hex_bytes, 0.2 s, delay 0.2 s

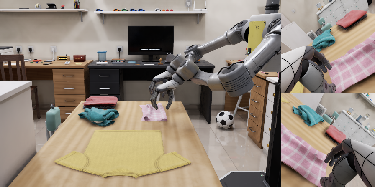R 106 393 1589, -7 100 0, -100 -7 -3, 38, tips 14 24 134, 25 78 135, 7 78 135, -11 78 131. L 107 393 1343, -7 100 0, 100 7 3, 39, tips 14 -23 134, 25 -78 135, 6 -78 135, -11 -79 131. Base. Camera 1222, 0 24 97, 100 0 0

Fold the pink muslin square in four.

7FA7DA7E780080080098D80080080080080080080080080080080080080482B7EF7CE7FA8008E5800800800800800800800800800800800800800800800
